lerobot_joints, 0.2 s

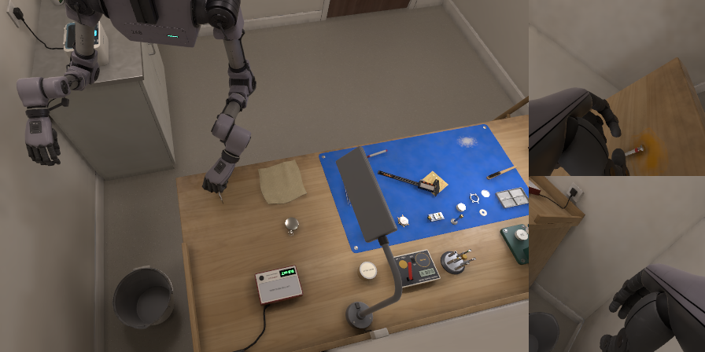R joints -1 22 134 26 -78 -3, 469 -290 173, 26 0 -97, 91 34 24, 30, tips 15 24 124, 22 69 125, 5 69 125, -13 70 122, -33 71 109. L joints -9 8 120 27 -68 -41, 442 241 25, 25 5 -97, -74 66 -15, 6, tips 16 -32 109, 22 -62 110, 5 -44 74, -11 -40 66, -27 -38 60. Torso joints 520. Base. Camera 993 460 1178, -48 -4 -88, -13 99 2
{"right_j1.pos": -1.3, "right_j2.pos": 22.3, "right_j3.pos": 134.0, "right_j4.pos": 25.7, "right_j5.pos": -77.6, "right_j6.pos": -3.0, "right_grip.pos": 31, "right_thumb_x.pos": 15.2, "right_thumb_y.pos": 24.1, "right_thumb_z.pos": 124.4, "right_index_x.pos": 22.5, "right_index_y.pos": 69.3, "right_index_z.pos": 125.4, "right_middle_x.pos": 5.0, "right_middle_y.pos": 69.2, "right_middle_z.pos": 125.3, "right_ring_x.pos": -12.8, "right_ring_y.pos": 69.8, "right_ring_z.pos": 121.8, "right_little_x.pos": -33.0, "right_little_y.pos": 70.5, "right_little_z.pos": 109.3, "left_j1.pos": -9.3, "left_j2.pos": 7.7, "left_j3.pos": 120.2, "left_j4.pos": 27.4, "left_j5.pos": -67.5, "left_j6.pos": -40.9, "left_grip.pos": 6, "left_thumb_x.pos": 15.8, "left_thumb_y.pos": -31.6, "left_thumb_z.pos": 108.9, "left_index_x.pos": 22.2, "left_index_y.pos": -61.6, "left_index_z.pos": 109.9, "left_middle_x.pos": 5.0, "left_middle_y.pos": -43.5, "left_middle_z.pos": 74.3, "left_ring_x.pos": -11.3, "left_ring_y.pos": -40.0, "left_ring_z.pos": 65.9, "left_little_x.pos": -27.0, "left_little_y.pos": -37.6, "left_little_z.pos": 59.7, "t1.pos": 520.0, "forward.pos": 0.0, "left.pos": 0.0, "turn_left.pos": 0.0}

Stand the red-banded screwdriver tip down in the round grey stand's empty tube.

{"right_j1.pos": -1.3, "right_j2.pos": 22.3, "right_j3.pos": 133.9, "right_j4.pos": 25.7, "right_j5.pos": -77.5, "right_j6.pos": -3.0, "right_grip.pos": 32, "right_thumb_x.pos": 15.3, "right_thumb_y.pos": 23.6, "right_thumb_z.pos": 124.4, "right_index_x.pos": 22.5, "right_index_y.pos": 68.7, "right_index_z.pos": 125.7, "right_middle_x.pos": 5.0, "right_middle_y.pos": 69.1, "right_middle_z.pos": 125.3, "right_ring_x.pos": -13.3, "right_ring_y.pos": 70.0, "right_ring_z.pos": 121.8, "right_little_x.pos": -33.1, "right_little_y.pos": 70.8, "right_little_z.pos": 109.3, "left_j1.pos": -9.4, "left_j2.pos": 7.5, "left_j3.pos": 119.3, "left_j4.pos": 27.5, "left_j5.pos": -66.6, "left_j6.pos": -41.6, "left_grip.pos": 6, "left_thumb_x.pos": 15.7, "left_thumb_y.pos": -31.6, "left_thumb_z.pos": 108.9, "left_index_x.pos": 22.2, "left_index_y.pos": -62.3, "left_index_z.pos": 109.3, "left_middle_x.pos": 5.0, "left_middle_y.pos": -43.4, "left_middle_z.pos": 74.9, "left_ring_x.pos": -11.3, "left_ring_y.pos": -40.0, "left_ring_z.pos": 65.4, "left_little_x.pos": -27.0, "left_little_y.pos": -37.6, "left_little_z.pos": 60.4, "t1.pos": 520.0, "forward.pos": -0.1, "left.pos": 0.3, "turn_left.pos": 0.0}
